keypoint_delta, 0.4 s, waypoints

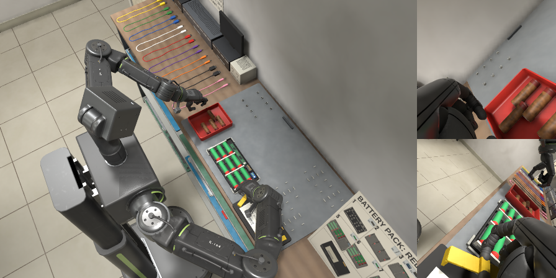R 49 1304 538, -2 100 3, -55 -3 84, 4, tips 13 27 90, 20 48 92, 6 37 53, -8 35 48, -18 34 44. L -135 1269 937, 10 99 4, -92 10 -39, 13, tips 14 -21 90, 14 -57 92, 5 -36 62, -9 -34 55, -18 -32 50. Base. Camera 1370, -6 85 52, 100 7 0

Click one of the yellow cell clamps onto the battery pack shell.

R484500542494499509502499502t504510496i497489493m500500500r499501499l500501499 L500500500504499502495500498t500500500i500500500m500500500l500500500 B500500500
